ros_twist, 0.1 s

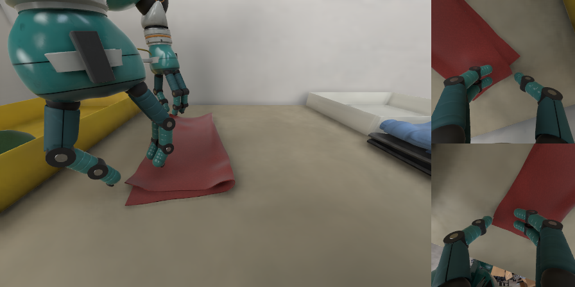R 347 105 39, 6 -7 -100, 67 -73 9, 37, tips 0 -28 145, 12 27 147, -12 26 147. L 608 122 38, -6 -7 -100, 64 77 -9, 37, tips 0 28 146, 12 -26 147, -12 -26 146. Base. Head 0 29. Camera 186 0 154, 88 0 -48, 0 -100 0

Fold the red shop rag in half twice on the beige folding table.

right_twist: {linear: {x: 0.002, y: 0.004, z: -0.033}, angular: {x: 0.00, y: 0.00, z: 0.00}}
right_gripper: {position: 0.037}
right_thumb: {thumb_x: 0.000, thumb_y: 0.000, thumb_z: 0.000}
right_index: {index_x: 0.000, index_y: 0.000, index_z: 0.000}
right_middle: {middle_x: 0.000, middle_y: 0.000, middle_z: 0.000}
left_twist: {linear: {x: 0.002, y: -0.004, z: -0.045}, angular: {x: 0.00, y: 0.00, z: 0.00}}
left_gripper: {position: 0.037}
left_thumb: {thumb_x: 0.000, thumb_y: 0.000, thumb_z: 0.000}
left_index: {index_x: 0.000, index_y: 0.000, index_z: 0.000}
left_middle: {middle_x: 0.000, middle_y: 0.000, middle_z: 0.000}
cmd_vel: {linear: {x: 0.000, y: 0.000}, angular: {z: 0.00}}
head: {pan: 0.00, tilt: 0.00}
